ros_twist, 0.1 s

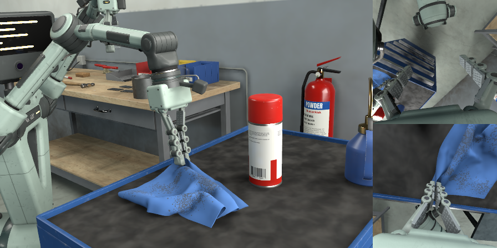R 582 -415 38, 12 -13 -98, -73 -68 0, 2. L 406 -36 245, 0 0 -100, 0 100 0, 116. Camera 576 -1196 331, 3 96 -27, 100 -4 -6

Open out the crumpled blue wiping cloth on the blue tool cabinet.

right_twist: {linear: {x: 0.048, y: 0.050, z: 0.005}, angular: {x: 0.00, y: 0.00, z: 0.00}}
right_gripper: {position: 0.002}
left_twist: {linear: {x: 0.000, y: 0.000, z: 0.000}, angular: {x: 0.00, y: 0.00, z: 0.00}}
left_gripper: {position: 0.116}
